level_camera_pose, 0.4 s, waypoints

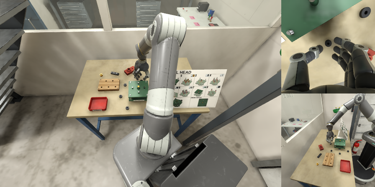R 9 726 685, -1 100 1, -88 -2 48, 31, tips 0 -28 175, 30 25 178, 0 27 179, -30 25 178. Base. Head -36 55. Camera 795, 0 82 57, 100 0 0
R502681421499600501412498548031t500500500i500500500m500500500r500500500 B500500500 E500500

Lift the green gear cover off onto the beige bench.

R502678421499600501412498547032t500499500i500501500r500502500
